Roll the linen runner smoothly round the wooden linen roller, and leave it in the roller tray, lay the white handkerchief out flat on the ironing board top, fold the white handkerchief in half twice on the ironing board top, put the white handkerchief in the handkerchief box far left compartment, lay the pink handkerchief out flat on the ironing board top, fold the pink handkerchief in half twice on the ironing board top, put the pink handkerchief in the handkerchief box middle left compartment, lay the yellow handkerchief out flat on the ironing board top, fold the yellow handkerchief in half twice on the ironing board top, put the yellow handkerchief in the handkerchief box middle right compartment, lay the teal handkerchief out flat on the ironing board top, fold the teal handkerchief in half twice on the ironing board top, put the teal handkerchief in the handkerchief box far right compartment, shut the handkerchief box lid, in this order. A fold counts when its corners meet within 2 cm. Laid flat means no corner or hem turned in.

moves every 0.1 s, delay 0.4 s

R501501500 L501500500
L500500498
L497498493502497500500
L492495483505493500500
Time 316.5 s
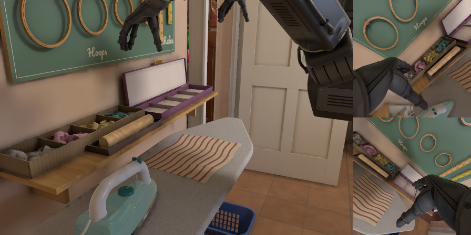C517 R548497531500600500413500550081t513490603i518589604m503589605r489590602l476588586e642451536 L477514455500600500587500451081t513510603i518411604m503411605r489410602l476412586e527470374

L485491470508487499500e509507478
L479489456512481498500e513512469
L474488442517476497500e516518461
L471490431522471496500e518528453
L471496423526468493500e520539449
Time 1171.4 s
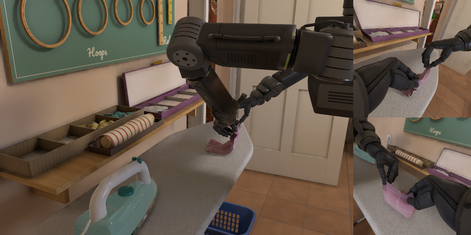C517 R558593531475588459403477512000t513537603i518549606m503548605r490543602l477544592e656529569 L550592512561570537557494418000t513468606i520457606m503458606r490462602l477460592e507511432

hold
R500501500 L500501500500501501500
R496502504500500498500 L497502504499502501500
R492503508500499496500 L492504508497502502500
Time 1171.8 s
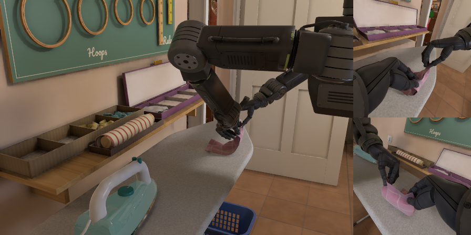C517 R560594531474587459404476512000t513537603i518549606m503548605r490543602l477544592e657529569 L552594512561571536556494417000t513468606i520457606m503458606r490462602l477460592e507512433

R488504511501499494500 L490505511496503503500
R487506512501498493500 L488506512495503504500
R486507512501498492500 L488507512495503504500
R486508512501497492500 L487507512495503504500
R486509510501497492500 L487508511495503504500
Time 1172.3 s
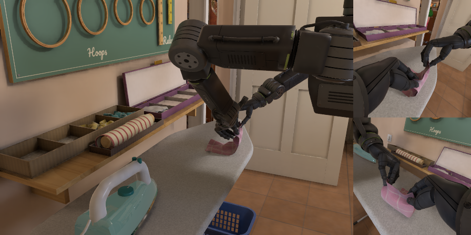C517 R559595532476588459403478511000t513537603i518549606m503548605r490543602l477544592e656529569 L551595514561572534554493416000t513468606i520457606m503458606r490462602l477460592e507512434

R485510509501497492500e476501505 L486509511495503504500
R484511508502497492500e473502505 L486510509494504505500e511493518
R482512508502497491500e471503504 L486511508494504506500e513491521
R482513508502496490500 L485512507493504508500
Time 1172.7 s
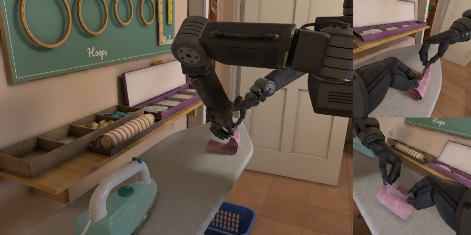C517 R555597536484590459401486509000t513537603i518549606m503548605r490543602l477544592e650529571 L547597518559576528552491415000t513468606i520457606m503458606r490462602l477460592e510510439

R482514507502496489500 L485513506493504508500
R482515507502495489500 L485514505492504509500
R483515506502495489500 L485514504493504508500
R484515505503496490500 L486515503494504506500
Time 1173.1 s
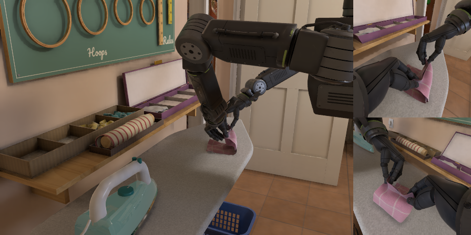C517 R550601539493591460400495506000t513537603i518549606m503548605r490543602l477544592e642530572 L542600520556580521549488414000t513468606i520457606m503458606r490462602l477460592e512508444

R486515504503497492500 L487515503495503504500
R487514505503498493500 L488515503496502503500
R488513505503498494500 L489514503497501502500
R489512504503498494500 L490513504497501501500
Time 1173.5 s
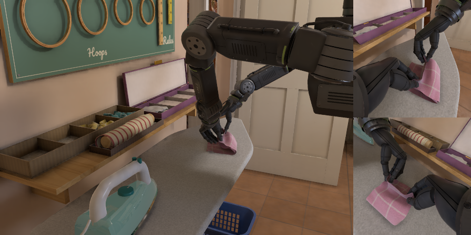C517 R545605541506592461400507500000t513537603i518549606m503548605r490543602l477544592e633532572 L537604522550586512546485413000t513468606i520457606m503458606r490462602l477460592e517507450

R490512503502498494500 L491512503497501501500
R493509502 L494509502
hold
L499503499
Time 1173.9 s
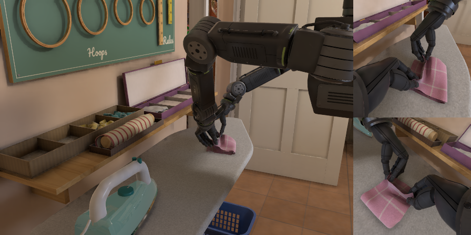C517 R541610543515592464401515498000t513537603i518549606m503547605r490543602l477544592e625535572 L533609524548588507545483412000t513468606i520457606m503458606r490462602l477460592e518510452

hold
hold
hold
R499501499t501513495 L499501499t502478491i496513495m501506497r499499500l500499500
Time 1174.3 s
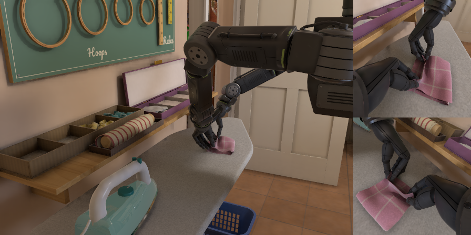C517 R539612544519592465402519497000t513537603i518548606m503547605r490543602l477544592e620536571 L531611525547588505544481412000t513468606i520457606m503458606r490462602l477460592e518513453

R498501500t500504498i499494498m500499500r500503500l500504500 L497502499t501485495i497508497m500503498r499497500l500498500
R496501501t500494501i499501499m500503500r500508500l500505500 L495502499t501499498i499498499m500495499r500492500l499491500
R495501501t499492502i499501500m500503501r500507500l500506500 L494502499t501498499i501500499m500497499r500494500l499495500
R494501502t499487501i499507500m500508500r500508500l500509500 L493502499t501503499i500493499m500492500r500492500l500492500
R494501502t499493501i500504501m500503501r500503500l500505500 L493502500t500499499i500495499m500497500r500497500l500498500
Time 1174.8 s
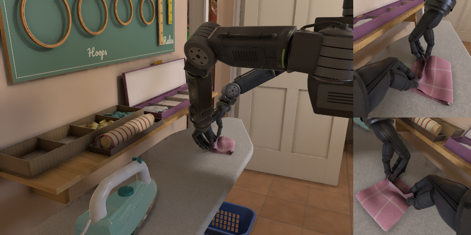C517 R538612544519592465402519497000t513536603i518548606m503547605r490543602l477545592e620536570 L531612525547588505544481412000t512468605i516456606m504458606r489461602l477459592e518513453

R493501502t500494500i500505500m500504500r500505500l500506500e496500499 L493501500t500505499i501488498m500494500r500493500l500494500e496508494
R492501502t500498500r500503500l500503500e491500498 L492501501t500502500i500497500m500499500r500498500l500497500e495509493
R490501502t500498500i500503500m500503500r500504500l500503500e490501498 L491500501t500507500i500494500m500494500r500493500l500493500e495509492
R490501502l500502500 L490501501t500504500i500499500m500496500r500496500e496509493
